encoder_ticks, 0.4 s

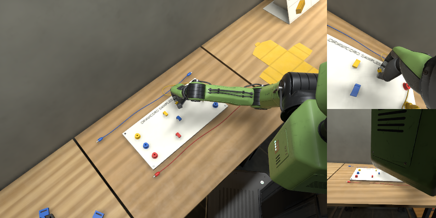R joints 0 28 114 -88 56, 456 -354 42, 3 2 -100, 66 -75 0, 2, tips 15 35 125, 15 60 126, 7 44 68, -10 41 60. Torso joints 717. Base. Camera 369 298 1104, 12 -49 -86, -99 -13 -6
2045,2372,3341,1041,2682,2,15,35,125,15,60,126,7,44,68,-10,41,60,717,0,0,2048

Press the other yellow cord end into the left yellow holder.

2035,2371,3336,1064,2718,0,16,40,123,16,55,125,7,43,68,-10,41,60,717,0,0,2048
